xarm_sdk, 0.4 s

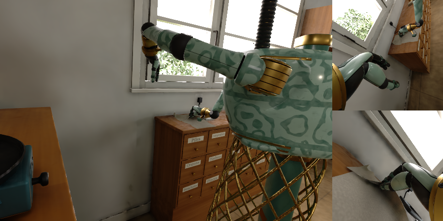R 288 -545 790, 48 -52 -71, 48 -52 71, 0, tips 13 31 106, 17 42 105, 7 41 107. L 432 -104 1035, 0 1 -100, -9 100 1, 46, tips 13 -9 105, 17 -69 105, 3 -69 105. Camera 217 682 1088, 19 -96 -22, -98 -21 7
right.set_servo_cartesian([288.3, -544.6, 789.7, 135.1, 0.1, 43.0])
right.set_gripper_position(0)
right.move_thumb(13.4, 31.4, 106.0)
right.move_index(16.8, 41.8, 105.2)
right.move_middle(6.9, 40.6, 107.1)
left.set_servo_cartesian([431.7, -103.7, 1035.1, 179.6, -0.1, -175.0])
left.set_gripper_position(490)
left.move_thumb(12.8, -9.5, 105.0)
left.move_index(17.4, -68.5, 105.3)
left.move_middle(3.4, -68.5, 105.0)

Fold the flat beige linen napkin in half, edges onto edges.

right.set_servo_cartesian([288.3, -545.1, 791.4, 136.2, -6.0, 39.5])
right.set_gripper_position(1)
right.move_thumb(14.7, 54.4, 97.0)
right.move_index(16.3, 30.5, 100.6)
right.move_middle(4.5, 32.0, 102.3)
left.set_gripper_position(488)
left.move_thumb(13.0, -9.6, 105.0)
left.move_index(17.4, -68.4, 105.3)
left.move_middle(3.4, -69.4, 105.5)
